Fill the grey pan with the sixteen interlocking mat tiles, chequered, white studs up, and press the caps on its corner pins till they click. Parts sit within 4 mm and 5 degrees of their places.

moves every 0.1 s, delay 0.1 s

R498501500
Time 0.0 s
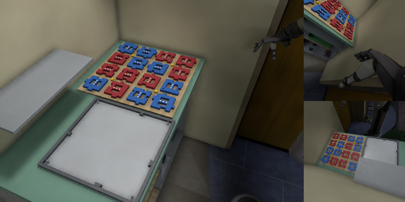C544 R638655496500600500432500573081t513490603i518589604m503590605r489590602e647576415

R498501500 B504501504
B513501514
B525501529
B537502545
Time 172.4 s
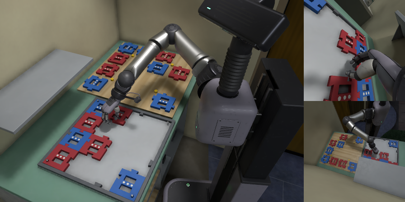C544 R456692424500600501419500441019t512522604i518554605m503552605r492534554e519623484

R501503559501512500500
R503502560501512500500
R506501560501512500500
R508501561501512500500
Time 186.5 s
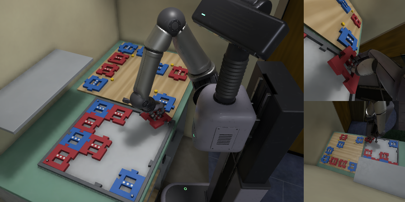C544 R503690424505600496566499575010t515536604i517559607m503558609r492534554e514581423

hold
hold
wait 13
B499505501
B496516503
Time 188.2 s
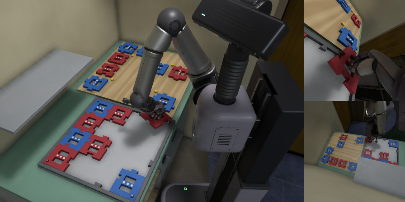C544 R503690424505600497566499575010t515536604i517559607m503558609r492534554e514581423

B493526506
B493527506
B495518504
B500509508
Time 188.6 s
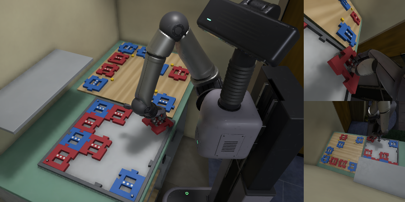C544 R506690413505600497565499576010t515536604i517559607m503558609r492534554e515582412

B505508521
B510514539
B512521554
B513526563
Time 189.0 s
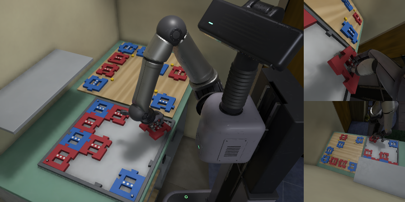C544 R498691403506600497559499581010t515536604i517559607m503558609r492534554e507582401

B513528567
B513527564
B511523555
B508517541
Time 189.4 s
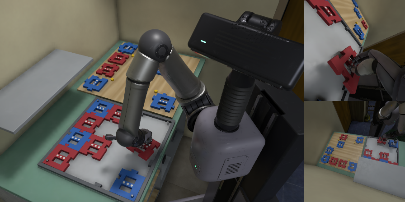C544 R489690381506600498545499590010t515536604i517559607m503558609r492534554e501581384

B504509524
hold
hold
hold
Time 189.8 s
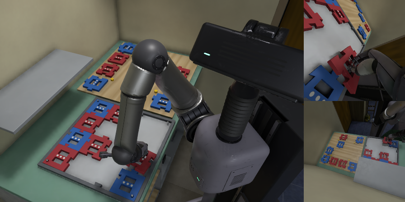C544 R487690370506600499537499593010t515536604i517559607m503558609r492534554e497582373

hold
hold
hold
hold
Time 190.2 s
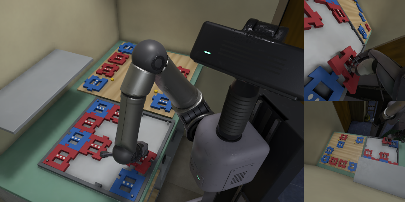C544 R487690370506600499537499593010t515536604i517559607m503558609r492534554e497582374

hold
R498503501502498498500
R498506501504496496500e499503487
R497510501506494494500e498506476
